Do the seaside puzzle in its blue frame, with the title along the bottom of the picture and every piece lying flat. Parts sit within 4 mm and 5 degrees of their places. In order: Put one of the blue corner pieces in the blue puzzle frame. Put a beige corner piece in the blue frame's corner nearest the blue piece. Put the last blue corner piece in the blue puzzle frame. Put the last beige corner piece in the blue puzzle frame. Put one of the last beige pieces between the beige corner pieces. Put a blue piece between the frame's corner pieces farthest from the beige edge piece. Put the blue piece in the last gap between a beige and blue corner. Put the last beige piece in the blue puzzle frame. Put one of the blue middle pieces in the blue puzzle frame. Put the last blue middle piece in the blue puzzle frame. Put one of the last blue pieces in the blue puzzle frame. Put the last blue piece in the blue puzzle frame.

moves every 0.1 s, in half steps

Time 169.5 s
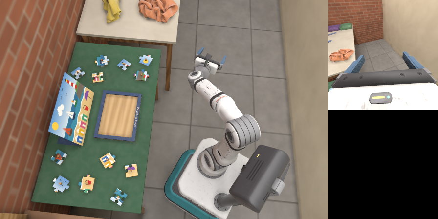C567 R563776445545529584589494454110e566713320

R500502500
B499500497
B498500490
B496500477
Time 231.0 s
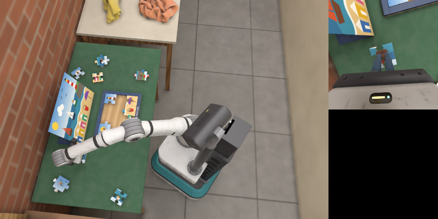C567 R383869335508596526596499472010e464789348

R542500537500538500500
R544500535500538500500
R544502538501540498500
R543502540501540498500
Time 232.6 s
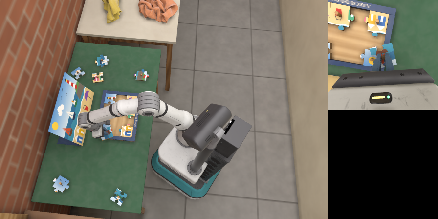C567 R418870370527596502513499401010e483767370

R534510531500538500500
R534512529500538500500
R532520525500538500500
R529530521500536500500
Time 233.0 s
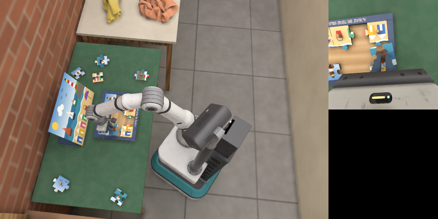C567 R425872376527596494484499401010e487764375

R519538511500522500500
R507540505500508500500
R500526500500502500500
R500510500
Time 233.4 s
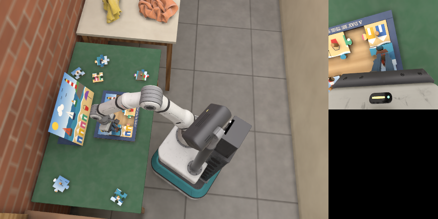C567 R427879377526596491474499403010e485766376

hold
hold
R500502500
R502506501
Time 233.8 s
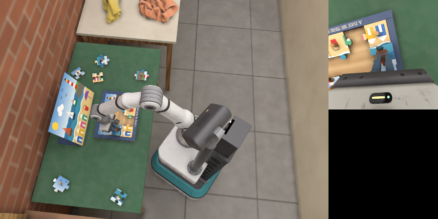C567 R427879377526596491474498403010e486766376

R502510501
R502512501
R502514501
R500514500
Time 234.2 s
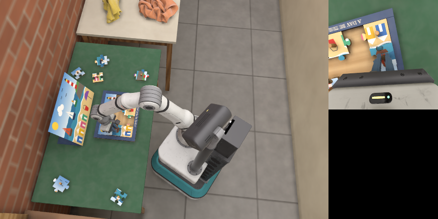C567 R428882378526596491474498403010e485766377

R500514500
R501512498
R501510498
R500508500
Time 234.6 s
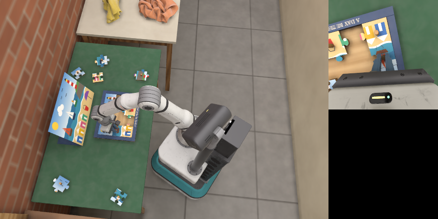C567 R428884378526596492474499403010e483767377

hold
R500502500
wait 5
R500502500500500500524
hold
hold
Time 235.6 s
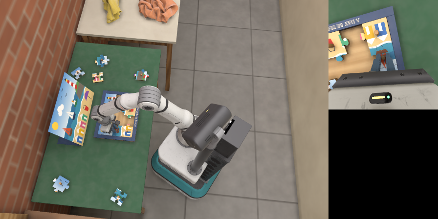C567 R428884378526596492474499403018e483767377

hold
hold
hold
hold
hold
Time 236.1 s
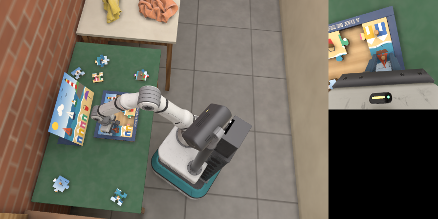C567 R428884378526596492474499403034e483767377

R500478500
R503454507501498498500
R513440534499490494500
R522444562498478489500
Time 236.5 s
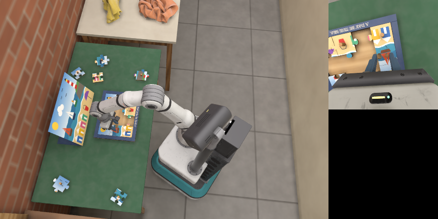C567 R429874382529595493479499402034e487764377

R529460584497472483500
R532478593499468480500
R534490597499466480500
R534494597501466481500
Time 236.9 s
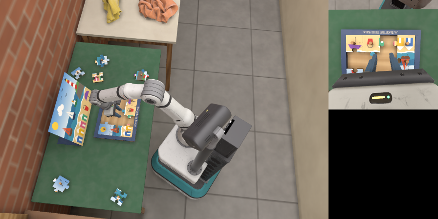C567 R436869402542591500502499400034e488765383

R534498597502466480500
R534502597505466479500
R534502597507466480500
R534500597505466482500
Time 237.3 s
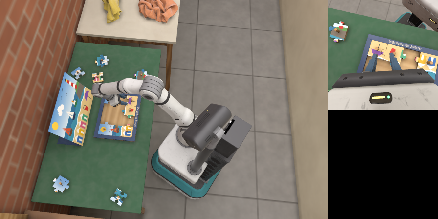C567 R443868423553584514527499404034e486767389

R533502599507466480500
R533504599508466481500
R533504596510464482500
R533504596511464484500
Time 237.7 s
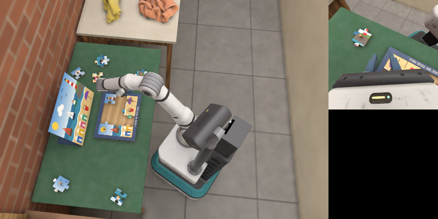C567 R450869443558575532550499413034e485769395

R532506598511466484500
R533512599513466485500
R532522598515464486500
R529530591514466488500
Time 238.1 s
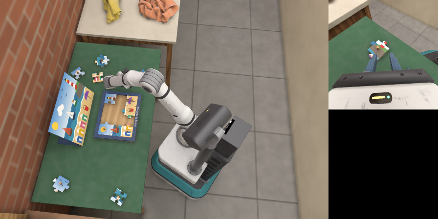C567 R457871464555565552569500428034e486770400

R520536563509476491500
R510538531505488496500
R503526510
R500512503
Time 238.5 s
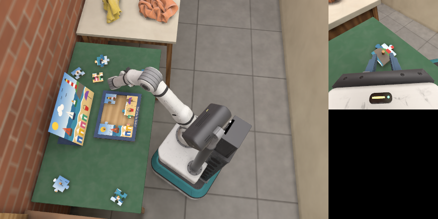C567 R459877471552562558575500434034e484773404

R500504500
hold
R502504501
R514516515
R527530528
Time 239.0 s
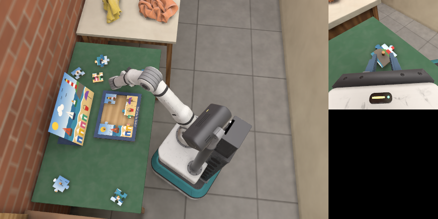C567 R461879473552562559575500434034e484774405

R525532530
R518526523501498498466
R512520511
R505514506500500500500
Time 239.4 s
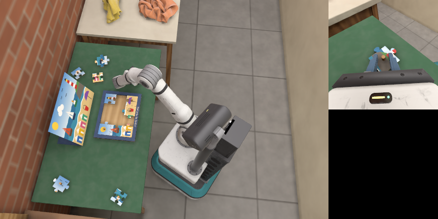C567 R464884477552561559575500434026e483776410

R502506501
hold
hold
R500502500
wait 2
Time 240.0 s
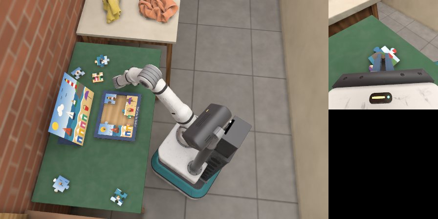C567 R464885477552562559575500434009e483777410

R500478500
R500454497500496500500
R494444491499484502500
R489448485499470502500
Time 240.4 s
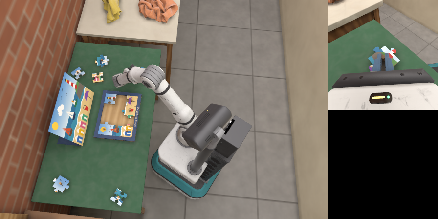C567 R464877476549562561578500438009e488771406

R485462482499464502500
R485476482497462500500
R484488481496460502500
R485490480493460503500
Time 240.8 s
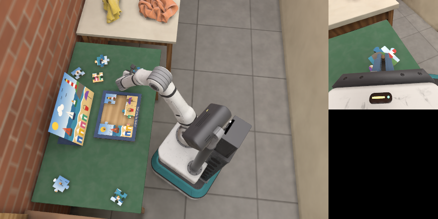C567 R460871472529564571593500462010e496763399

R485492480493462503500
R485496482492462501500
R485498480490462503500
R487496481489462502500
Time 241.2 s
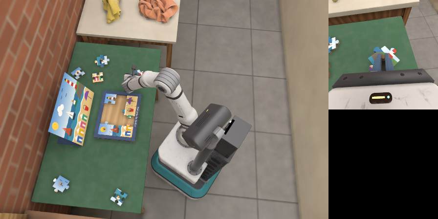C567 R457869468508569572599500490010e505758394

R485498480490462500500
R485500480491462499500
R485500480491462499500
R485498482490462500500
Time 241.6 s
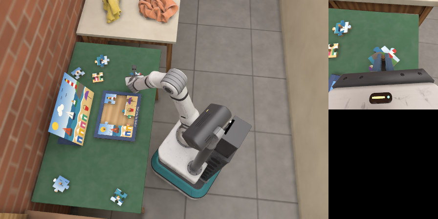C567 R454869464488573567598500518010e512755391

R487500481491462499500
R485500480492462497500
R485502480492462497500
R485502480492462497500
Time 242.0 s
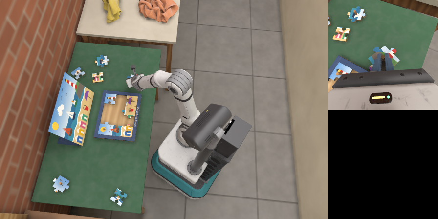C567 R451868459472578556589500545010e517753389

R487502481495460497500
R485502480495460497500
R486502478497462498500
R486502478498462499500
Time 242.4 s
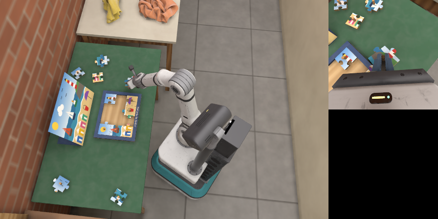C567 R448868455459580544573500568010e520753389

R488502479498464499500
R488502482499466502500
R485502482500464503500
R487502481502462504500
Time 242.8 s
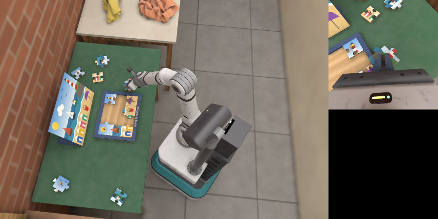C567 R445868451449580531552500585010e521753390

R487502481504462505500
R487502481503464507500
R485502480501462508500
R486502478501462508500
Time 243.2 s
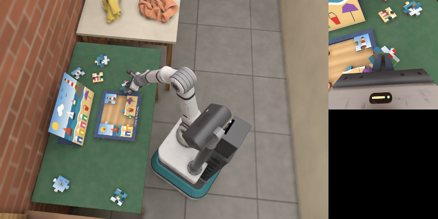C567 R442868446438577517526500596010e521753393

R488502479501462508500
R487502481501464508500
R487504481500464510500
R486504478499462509500
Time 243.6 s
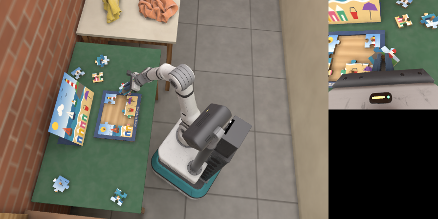C567 R439869442431572499499500600010e519755397

R488504479499462509500
R487502481498462510500
R488504479496462509500
R488506479497464508500
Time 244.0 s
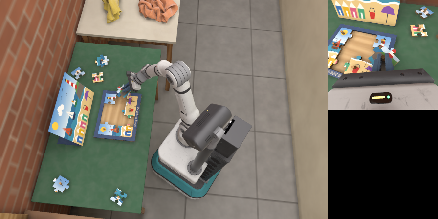C567 R436869437429567478471501596010e515758404

R486506478497464508500
R488506479497462508500
R487508481497462505500
R488510479497462505500
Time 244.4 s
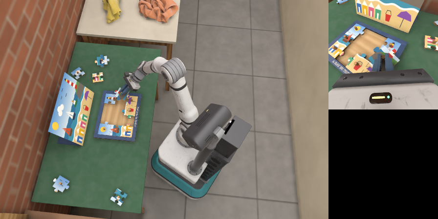C567 R434870433435563458446501584010e510762410

R486516478498462503500
R488522479498462503500
R490532486497472500500
R496540495
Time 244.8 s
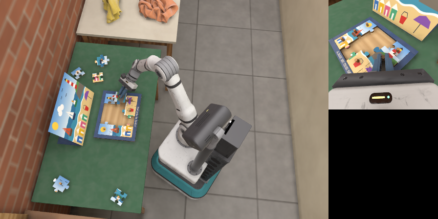C567 R431875429447561441426501568010e502768417

R500532497500498500500
R501516498
hold
hold
hold
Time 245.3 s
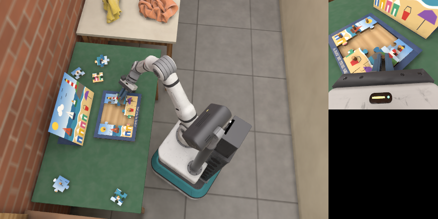C567 R431879429447561441426501567010e500770419

R502506501
R502510501
R502514501499502502500
R500514500
